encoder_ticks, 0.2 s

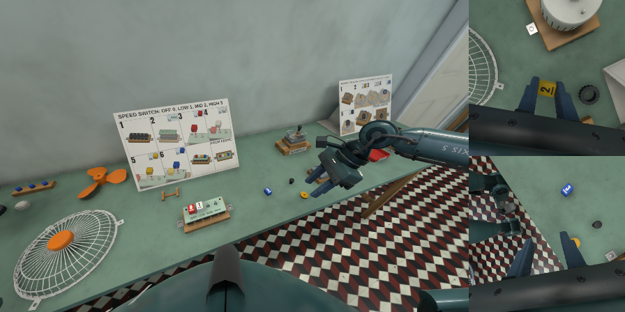R joints 104 72 -112 115 -72 64 -49, 401 -253 128, 2 40 -92, 100 -7 -1, 42. L joints 53 72 -36 49 -121 105 128, 349 703 123, -23 9 -97, 35 94 1, 26. Torso joints 354. Base. Camera 113 -3 511, 75 -3 -66, -4 -100 0
3234,2865,768,3351,1234,2778,1485,42,2653,2869,1634,2605,666,3241,3507,26,354,0,0,2048

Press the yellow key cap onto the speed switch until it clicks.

3234,2865,768,3351,1234,2778,1486,42,2608,2908,1640,2712,715,3250,3477,14,354,0,0,2048
